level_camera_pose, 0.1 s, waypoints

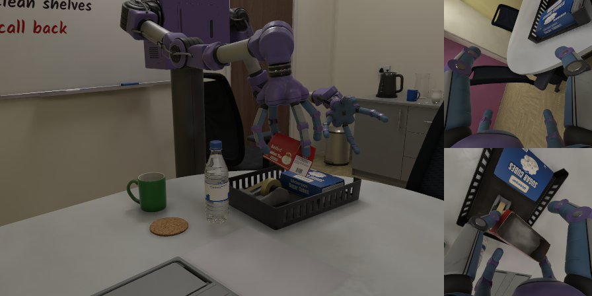R 175 259 1010, 13 99 -3, 36 -7 -93, 133, tips 0 -65 189, 93 0 179, -1 88 186, -65 0 179. L 492 303 1398, 11 29 -95, -97 24 -3, 195, tips 0 110 179, 110 0 179, 0 -110 179, -110 0 179. Camera 456, 0 26 97, 100 2 0
R544565503513599497536493407133t500500500i500500500m500500500r500500500 L623576599511529405403524497195t500500500i500500500m500500500r500500500

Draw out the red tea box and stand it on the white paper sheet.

R531559482521597491504490401120t500507500m500490501
